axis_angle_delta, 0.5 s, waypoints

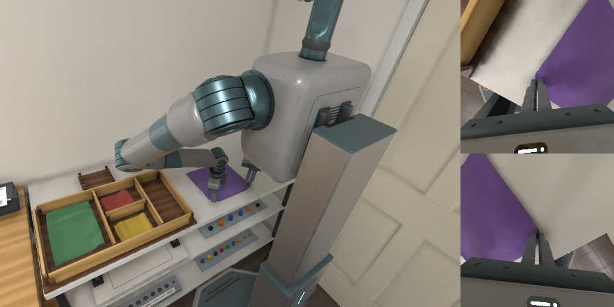R 353 -208 4, 8 7 -99, -71 -70 -11, 8. L 354 4 4, 8 -8 -99, 70 -71 11, 4. Base. Camera -319 550 855, 62 -56 -56, -60 -79 12

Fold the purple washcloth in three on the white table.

right position: 0.4 0.2 -0.6; rotation: 0.33 0.93 0.16 0.1; gripper: 0.5
left position: 0.4 -0.1 -0.8; rotation: 0.56 0.79 -0.25 0.4; gripper: 0.6
base: 0.0 0.0 0.0
